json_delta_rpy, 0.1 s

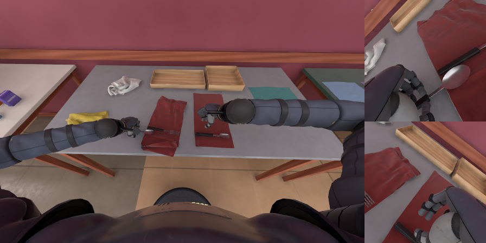R 443 -108 132, -2 14 -99, 99 11 0, 23, tips 15 28 124, 24 66 126, 6 66 125, -10 40 66, -21 39 59. L 458 245 19, 0 0 -100, -99 14 0, 3, tips 18 -33 106, 18 -58 108, 7 -44 65, -10 -42 58, -22 -41 52. Base. Head 0 54. Camera 123 0 584, 58 0 -81, 0 -100 0

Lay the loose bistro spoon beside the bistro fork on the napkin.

{"left": {"position": {"x": 1.4, "y": -14.0, "z": 0.2}, "rotation": {"roll": 0.0, "pitch": 0.0, "yaw": -0.8}, "grip": 0.00}}
